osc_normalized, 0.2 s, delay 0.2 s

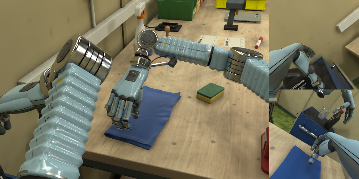R 513 -319 69, -1 -5 -100, 16 99 -5, 36, tips 16 63 127, 25 115 127, 7 115 127, -11 115 123, -28 119 106. L 619 -16 228, 0 0 -100, -100 0 0, 108, tips 16 -23 126, 25 -155 127, 6 -155 127, -11 -156 122, -28 -156 103. Camera 234 366 605, 31 -81 -50, -94 -34 -4

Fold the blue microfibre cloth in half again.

[-0.003, 0.000, -0.001, 0.000, 0.000, 0.000, 0.33, 0.000, 0.000, 0.000, 0.000, 0.000, 0.000, 0.000, 0.000, 0.000, 0.000, 0.000, 0.000, 0.000, 0.000, 0.000, -0.001, -0.007, 0.000, 0.000, 0.000, 0.000, -1.00, 0.000, 0.000, 0.000, 0.000, 0.000, 0.000, 0.000, 0.000, 0.000, 0.000, 0.000, 0.000, 0.000, 0.000, 0.000]
